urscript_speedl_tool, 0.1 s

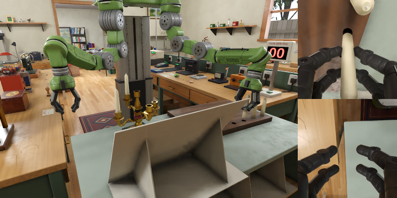R -356 291 722, 0 100 0, 89 0 45, 29, tips 18 -23 147, 18 22 147, -18 22 147, -18 -22 147. L 464 350 833, -20 97 -13, 55 0 -83, 13, tips 19 15 146, 18 -14 146, -18 -6 143, -18 7 143. Base. Camera 1321, -1 33 94, 100 2 0

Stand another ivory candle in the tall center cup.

speedl(in_tool([-0.004, 0.002, 0.000, 0.00, 0.00, 0.00]), a=5) # right
rq_move(195) # right
set_thumb([0.000, 0.000, 0.000]) # right
set_index([0.000, 0.000, 0.000]) # right
set_middle([0.000, 0.000, 0.000]) # right
set_ring([0.000, 0.000, 0.000]) # right
speedl(in_tool([-0.115, -0.052, -0.023, 0.00, 0.00, 0.00]), a=5) # left
rq_move(254) # left
set_thumb([0.000, 0.000, 0.000]) # left
set_index([0.000, 0.000, 0.000]) # left
set_middle([0.000, 0.000, 0.000]) # left
set_ring([0.000, 0.000, 0.000]) # left
set_base([0.000, 0.000, 0.00])
